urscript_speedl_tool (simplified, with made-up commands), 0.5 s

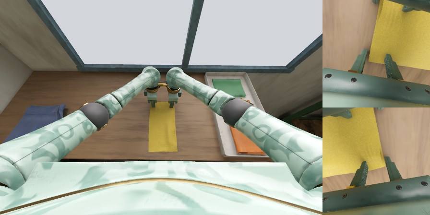R 60 609 384, -2 100 -4, 0 4 100, 42. L -45 606 387, 1 100 -4, -1 -4 -100, 42. Base. Head 0 60. Camera 1408, 0 87 50, 100 0 0

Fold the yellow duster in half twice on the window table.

right: speedl(in_tool([0.000, -0.001, 0.006, 0.00, 0.00, 0.00]), a=5)
right: rq_move(159)
left: speedl(in_tool([0.000, 0.000, 0.007, -0.01, 0.00, 0.00]), a=5)
left: rq_move(157)
set_base([0.000, 0.000, 0.000])
set_head([0.00, 0.00])
